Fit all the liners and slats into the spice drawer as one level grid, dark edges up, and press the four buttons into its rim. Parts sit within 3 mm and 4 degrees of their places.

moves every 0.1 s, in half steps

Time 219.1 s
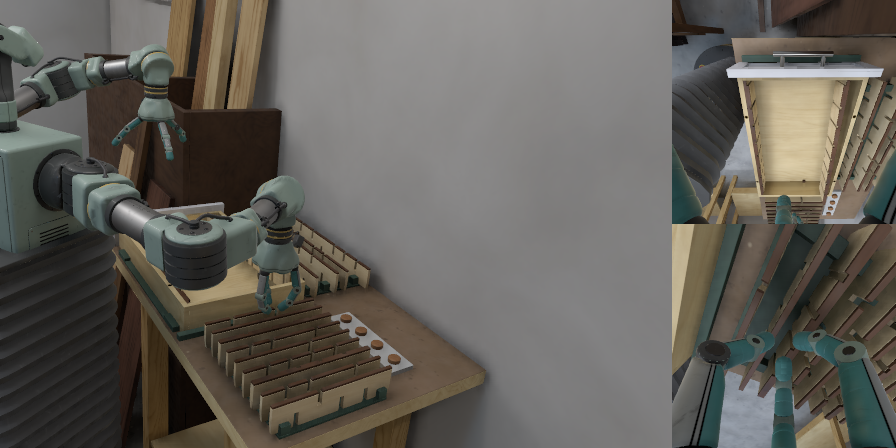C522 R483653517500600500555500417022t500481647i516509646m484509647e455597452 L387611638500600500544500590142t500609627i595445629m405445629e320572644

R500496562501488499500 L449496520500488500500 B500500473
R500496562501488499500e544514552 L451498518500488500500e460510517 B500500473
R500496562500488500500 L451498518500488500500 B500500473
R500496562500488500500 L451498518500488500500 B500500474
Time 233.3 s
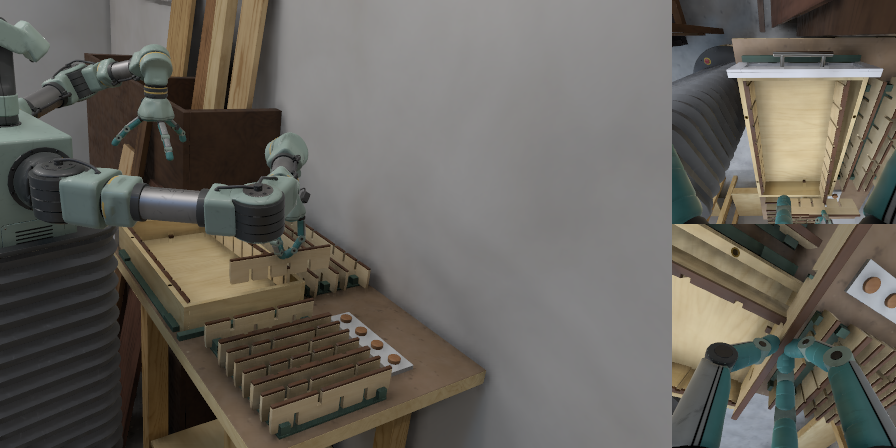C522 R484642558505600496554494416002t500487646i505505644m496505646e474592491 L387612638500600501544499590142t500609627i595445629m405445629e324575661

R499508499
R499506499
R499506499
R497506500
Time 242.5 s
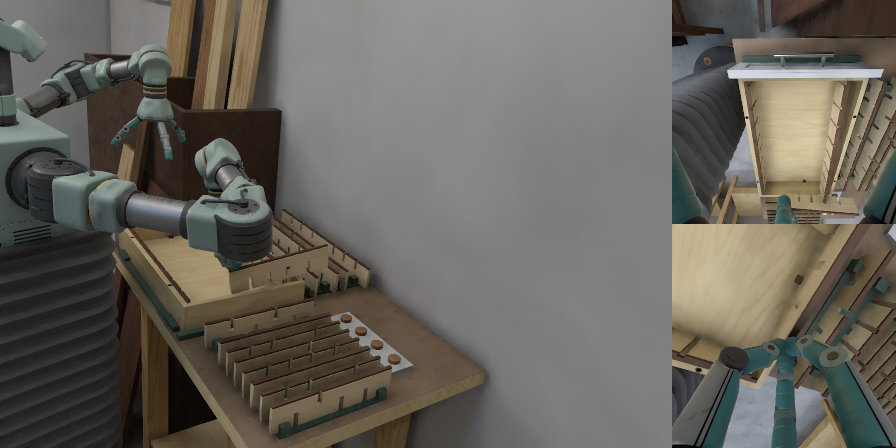C522 R457644542516599501554492416000t500495646i506503646m496504645e471595475 L387611638500600501544499590142t500609627i595445629m405445629e325575661

hold
hold
hold
hold
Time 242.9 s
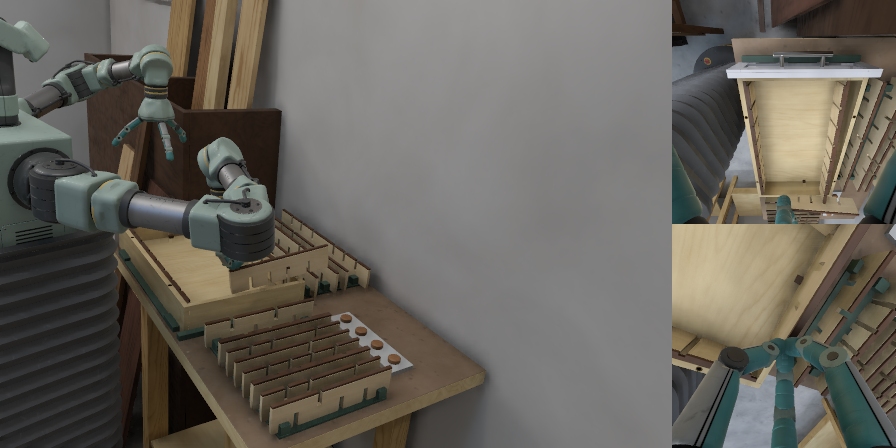C522 R458643542515599501555492417000t500495646i506503646m496504646e471594476 L387612638500600501544500590142t500609627i595445629m405445629e324575661

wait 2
R497500500
R497496500
R497494500499500501500
R497494497497498503500
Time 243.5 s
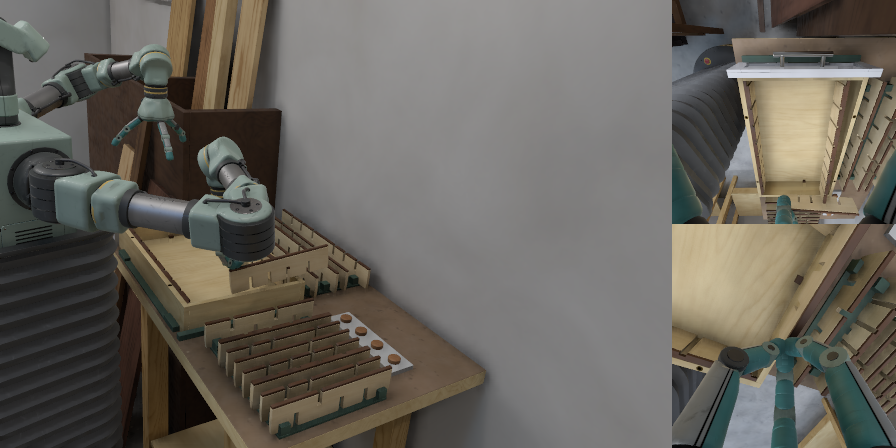C522 R458643542515599500555492417000t500495646i505504646m495504646e472594476 L387612638500600501544499590142t500609627i595445629m405445629e324575661

R499494496494498506500
R500496494494498506500
hold
R499498499497500503500
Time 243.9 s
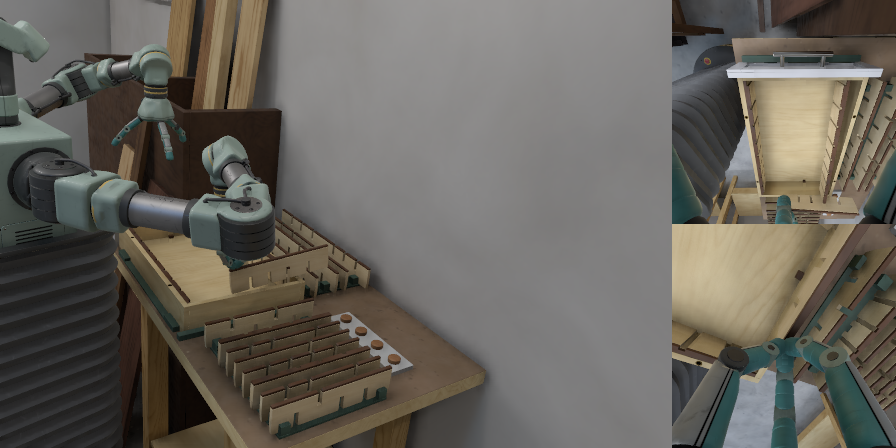C522 R458643541512599498556492417000t500495646i505504646m495504646e472594476 L387611638500600501544499590142t500609627i595445629m405445629e324575661

hold
hold
hold
R497498497
R497500497
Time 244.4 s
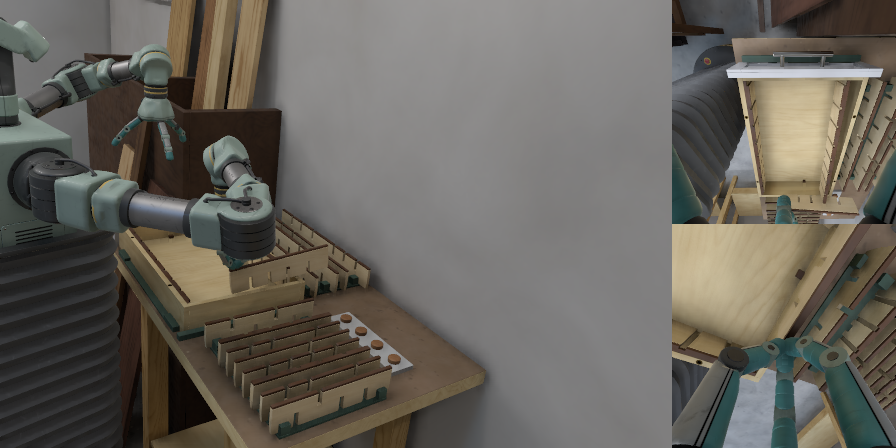C522 R458643541511599497556491417000t500495646i505504646m495504646e472594476 L387612638500600501544499590142t500609627i595445629m405445629e324575661

R497502497
R499504499
R499508499501498499500
R497510497
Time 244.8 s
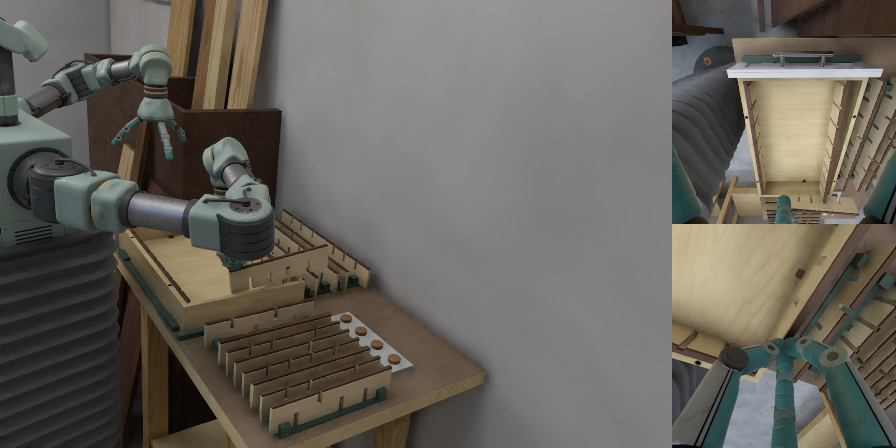C522 R458643541511599498556492417000t500495646i505504646m495504646e472594476 L387611638500600501544499590142t500609627i595445629m405445629e324575661

R497514497
R497516497
R499518499500500500500
R499522499
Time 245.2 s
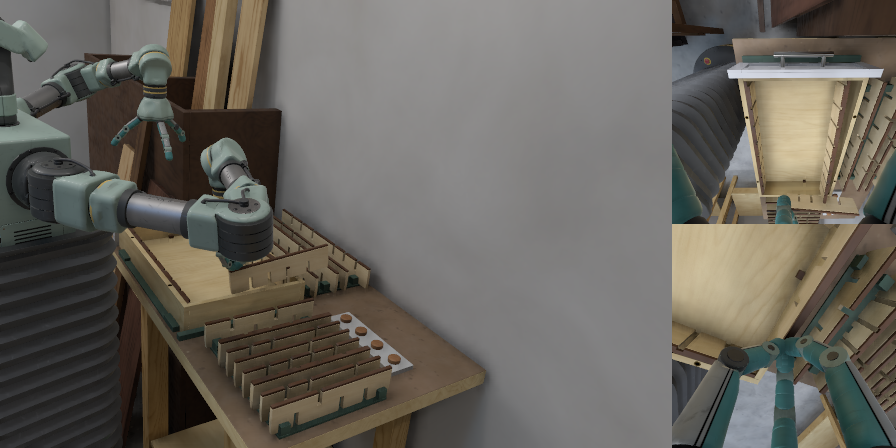C522 R458644541512599499556492418000t500495646i506504646m496504646e471594475 L387611638500600501544499590142t500609627i595445629m405445629e324575661

R497526497
R497528497500500500500
R497530497
R499532499i469482473m530481473
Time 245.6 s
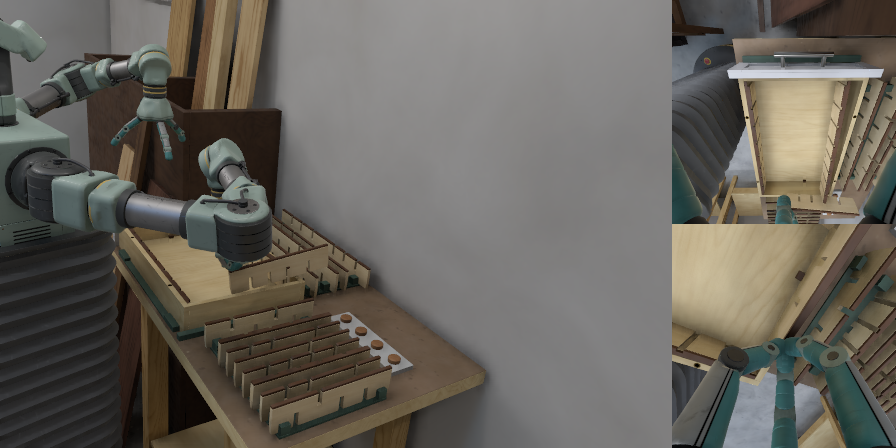C522 R457644541514599500556492417000t500495646i506503646m496504646e471595475 L387611638500600501544499590142t500609627i595445629m405445629e325575661

R500534497
R500536497
hold
hold
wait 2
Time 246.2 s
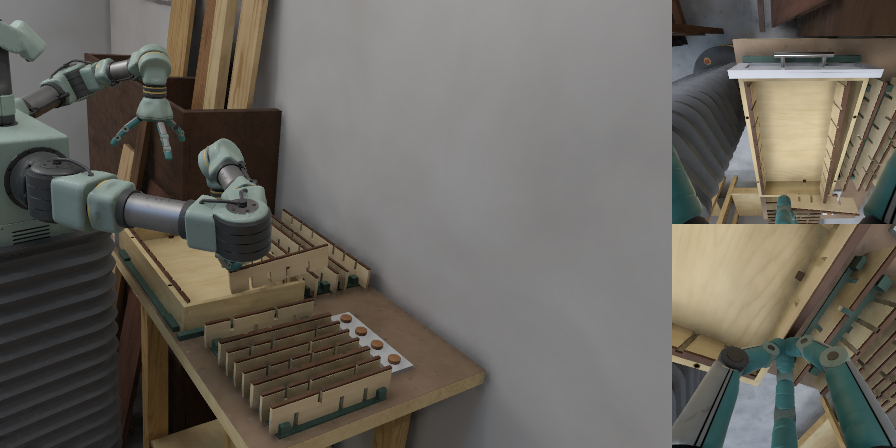C522 R457644541514599500556492417000t500495646i506503646m496504645e471595475 L387611638500600501544499590142t500609627i595445629m405445629e325575661

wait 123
R499530499
R499526499
R500516497499500504500
R501508499
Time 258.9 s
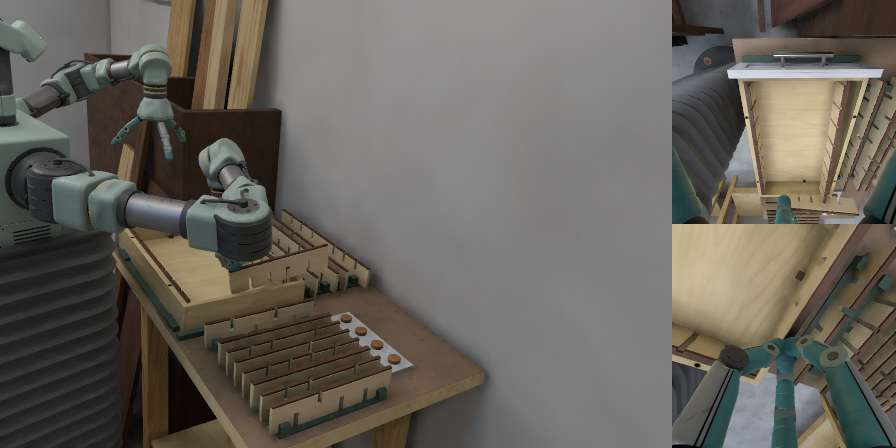C522 R457644541513599499556492417000t500495646i506503646m496504646e471595475 L387611638500600501544499590142t500609627i595445629m405445629e325575661

R503496500499500504500
R501488501499500504500
R501480501m530481472
R500476500i469482472
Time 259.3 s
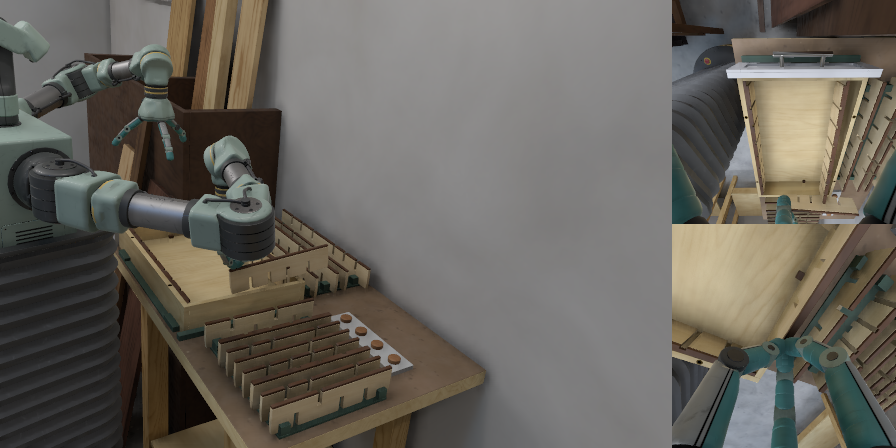C522 R458642541511599498556492417000t500495646i505504646m495504646e471594476 L387612638500600501544500590142t500609627i595445629m405445629e324575661

R497474500499500501500
R497480500
R496486501
hold
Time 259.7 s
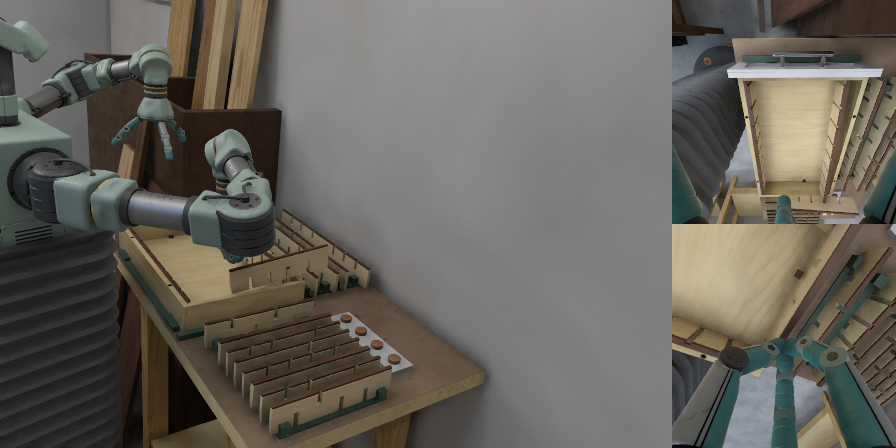C522 R458639541510599498556492417000t500495646i505504646m495504646e472592476 L387611638500600501544499590142t500609627i595445629m405445629e324575661

hold
hold
hold
R503498503t500525483i470482473e501492504
R511498508t500517488i478487481m522486481
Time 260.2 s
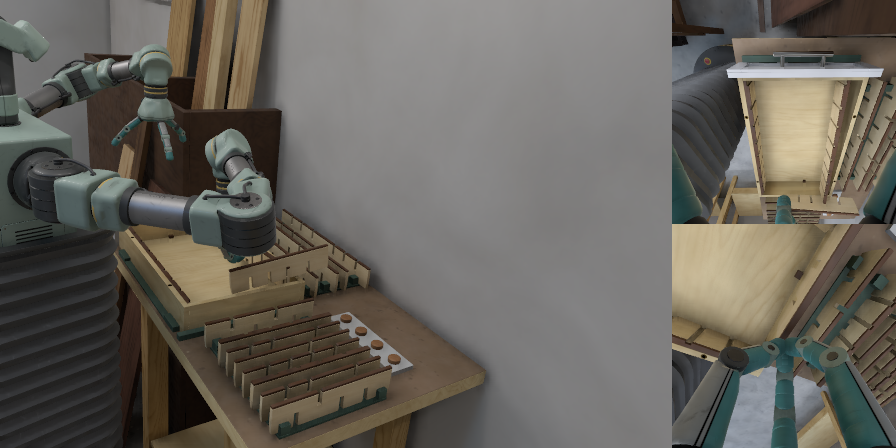C522 R459639542510599498556492417000t500495646i506504646m495504646e472592476 L387611638500600501544500590142t500609627i595445629m405445629e324575661

R523496517t500500496i496497494m504497494
R533498521t500488500i509505500m490505500
R541496527t500487501i510506501m489506501
R548494531i509506502
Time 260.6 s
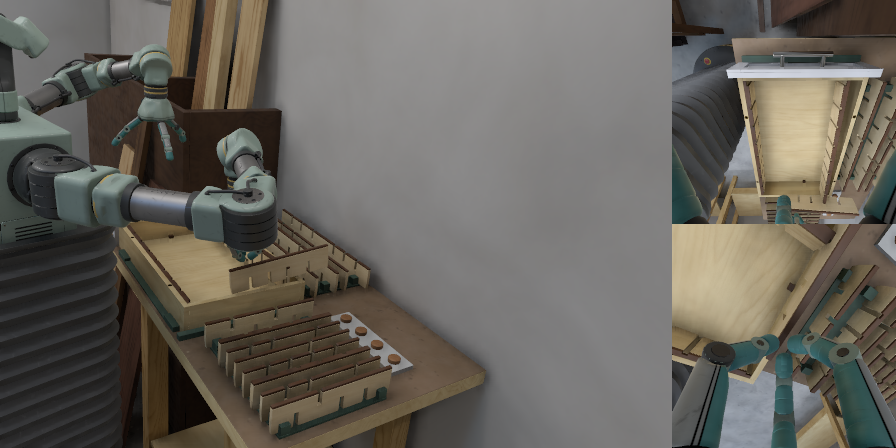C522 R464639545510599497556492417010t500486646i511506645m489506645e472591478 L387612638500600501544499590142t500609627i595445629m405445629e324574661

R551494534501498499500
R552494535
R552494535
R552496535
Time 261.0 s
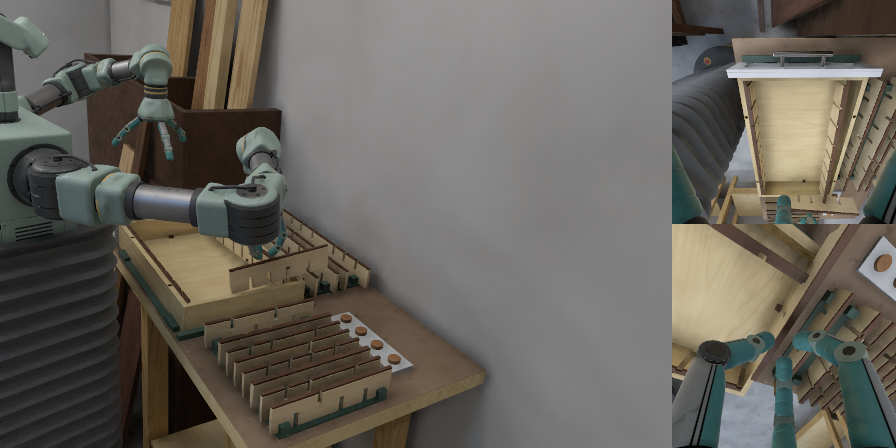C522 R474638551510599498557493418022t500481647i516509646m484509647e473590482 L387611638500600501544499590142t500609627i595445629m405445629e324574661

R550496532
R542496531
R533494524
R521494518
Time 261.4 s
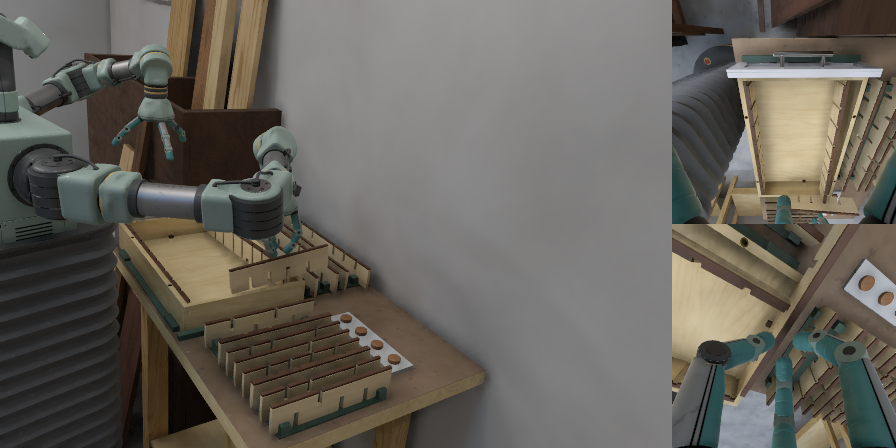C522 R481638556510599498557493418022t500481647i516510646m484509647e474589487 L387612638500600501544499590142t500609627i595445629m405445629e324574661

hold
hold
hold
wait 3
R499500501
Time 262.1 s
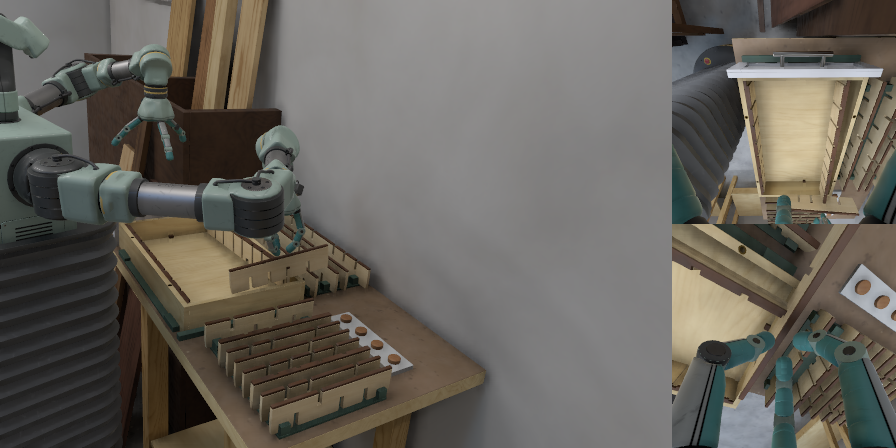C522 R483638557510599498557493418022t500481647i516510646m484509647e474589488 L387611638500600501544499590142t500609627i595445629m405445629e324574661

R499502501
R501506501
R501506501499498499500
R501508499
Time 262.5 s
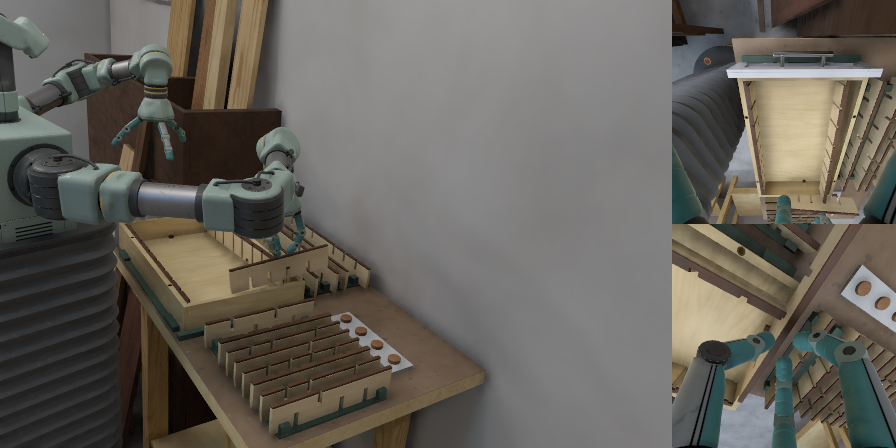C522 R483639558510599498557492418022t500481647i516510646m484509647e474589489 L387612638500600501544499590142t500609627i595445629m405445629e324574661

R501510499
R500512497
R499512499
R499512499
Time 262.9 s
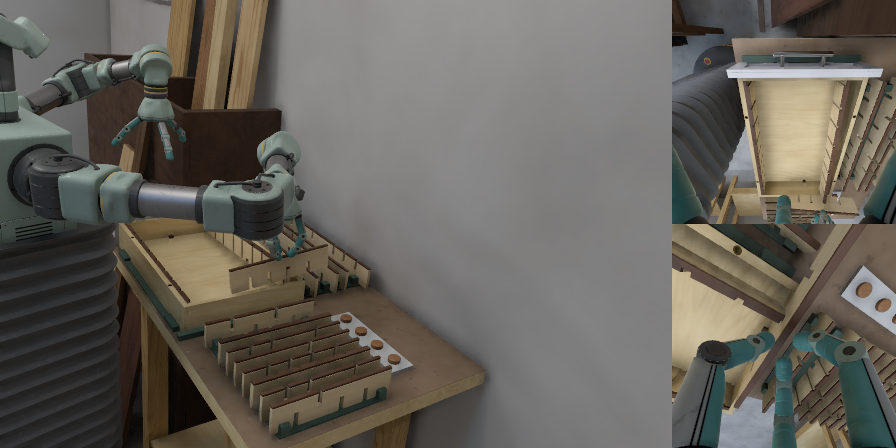C522 R484641557511599497557492418022t500481647i516510646m484509647e474590489 L387612638500600501544499590142t500609627i595445629m405445629e324574661

R500510500
R501508499
R501506499
R499504499
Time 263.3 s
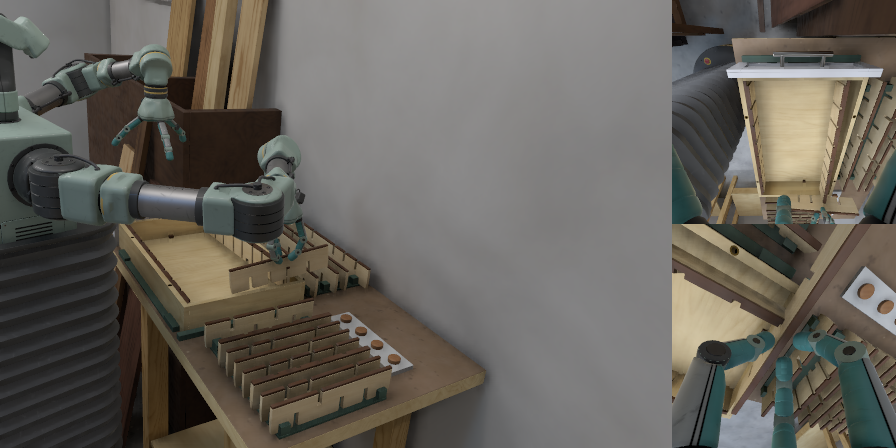C522 R484643557511599498557492418022t500481647i516510646m484509647e474591489 L387612638500600501544499590142t500609627i595445629m405445629e324574661

hold
hold
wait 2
Rt500505500i496498500m505497500
hold
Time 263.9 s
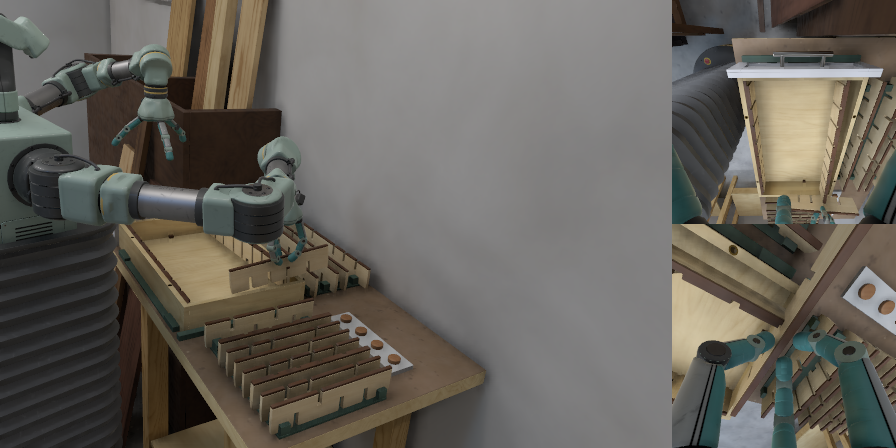C522 R484644557511599498557492418020t500482647i516509646m485509647e474592488 L387612638500600501544499590142t500609627i595445629m405445629e324574661

Rt500505500i496498500
Rt500503500i496497500m505497500
Rt500500499i496497500m505497500
Rt500500499i496497500m500499499
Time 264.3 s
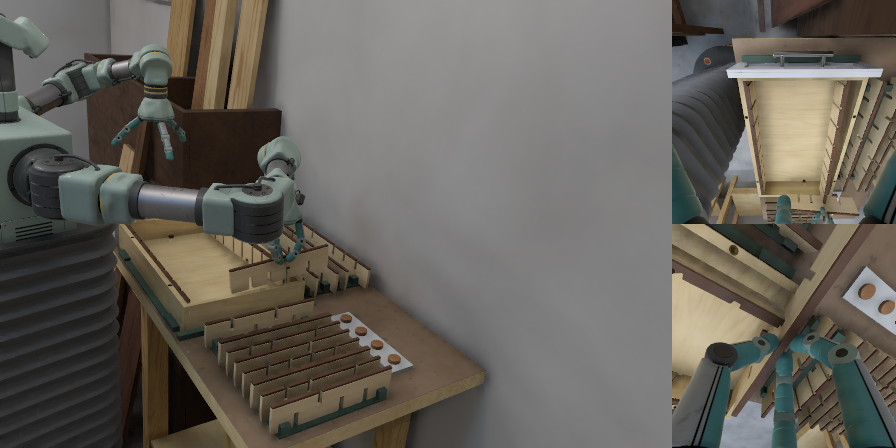C522 R484644557511599498557492418011t500485647i511507647m490507648e474592489 L387612638500600501544499590142t500609627i595445629m405445629e324574661

Ri495497500m499500499
Ri495497499
Rt500501500i495496499
Rt500506498i493495496m507496497
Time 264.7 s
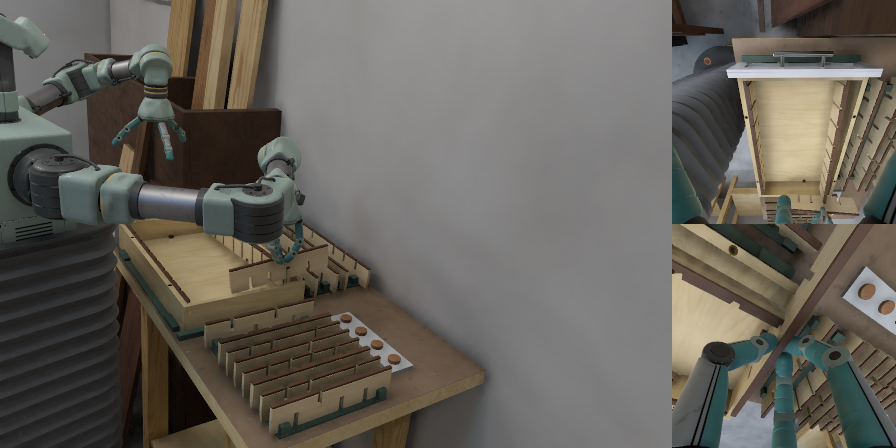C522 R484644557511599498557492418009t500484647i507505647m489507647e474592488 L387612638500600501544499590142t500609627i595445629m405445629e324574661

Rt500516492i482488486m519489488
Rt500524485i473483475m528484477
Rt500526484i472482474m528483476
hold
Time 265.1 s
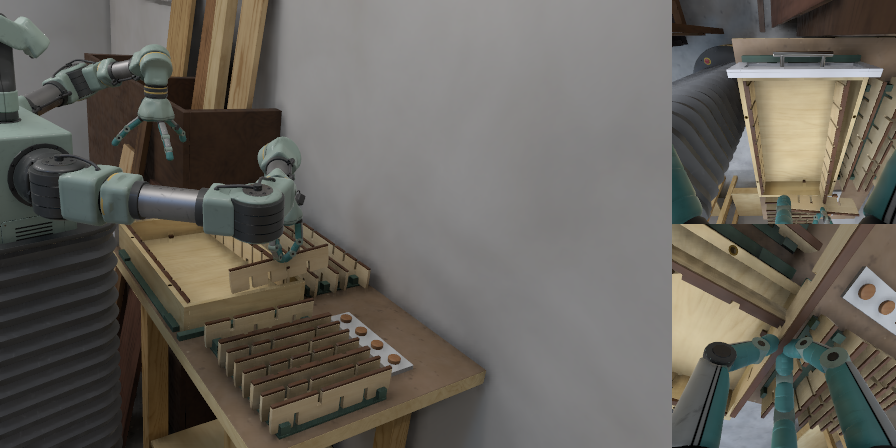C522 R484644557511599498557492418002t500486646i504504645m494504644e474592488 L387612638500600501544499590142t500609627i595445629m405445629e324574661

hold
hold
R499496499499502501500
R499494499
R499494501497504503500
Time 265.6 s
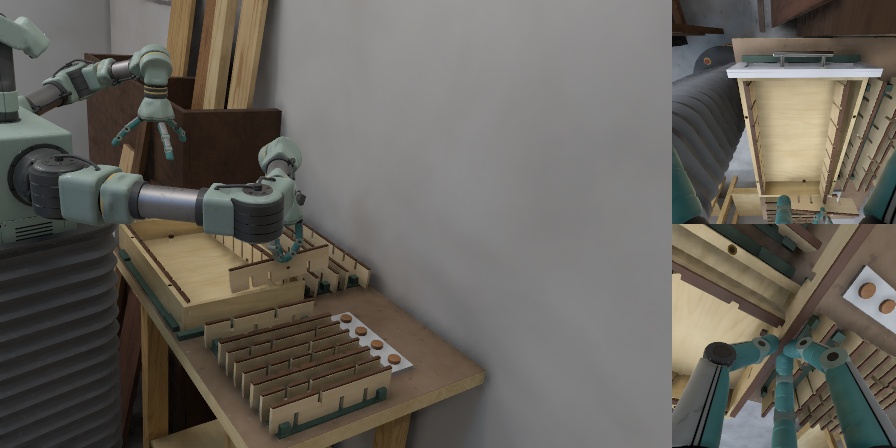C522 R484644557510599497557492418002t500486646i504504645m494504644e474591489 L387612638500600501544499590142t500609627i595445629m405445629e324574661

R499494501499504504500
R499492501497504506500
R499490501497504506500
R497488503
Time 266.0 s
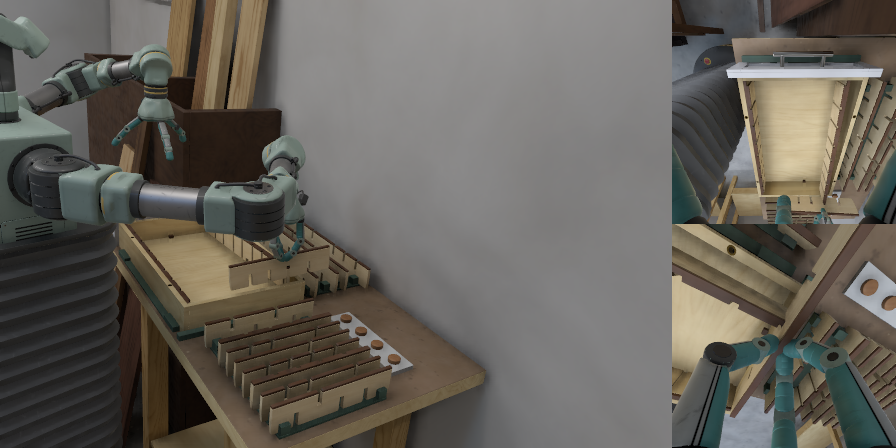C522 R485643557507600496555492417002t500486646i504504645m494504644e474591490 L387612638500600501544499590142t500609627i595445629m405445629e324574661

R497488503497502503500
R496484501
R497484500
R496482499
